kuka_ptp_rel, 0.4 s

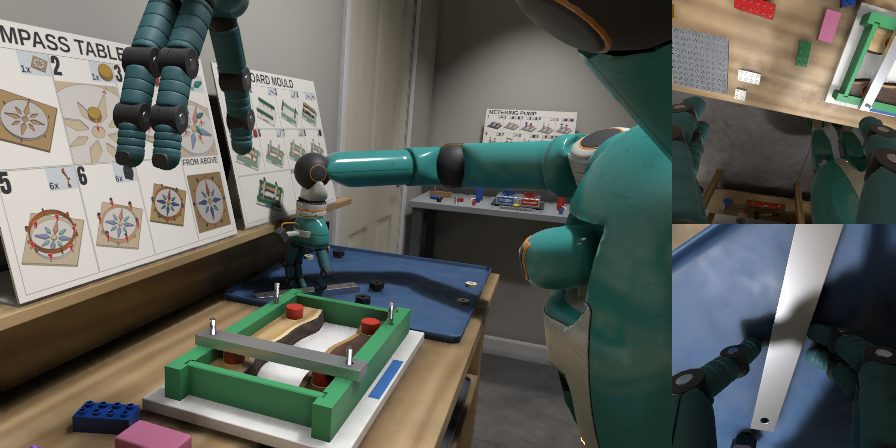R joints 78 64 -62 80 86 -87 66, 552 -319 882, 0 0 -100, 84 -55 0, 38, tips 0 -29 146, 12 27 147, -12 27 147. L joints 115 79 -66 83 -72 116 -54, 470 337 1199, 0 0 -100, 0 -100 0, 126, tips 0 75 145, 12 -74 147, -12 -74 147. Torso joints 459. Base. Camera 298 702 1218, 19 -96 -19, -98 -20 5

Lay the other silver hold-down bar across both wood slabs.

R: PTP_REL {A1 -0.26, A2 0.47, A3 0.12, A4 0.41, A5 0.08, A6 0.07, A7 -0.08}
R: GRIP(29.4)
R: SET_thumb({thumb_x 0.0, thumb_y 4.8, thumb_z 0.2})
R: SET_index({index_x 0.0, index_y -1.1, index_z -0.2})
R: SET_middle({middle_x 0.0, middle_y -6.3, middle_z 0.2})
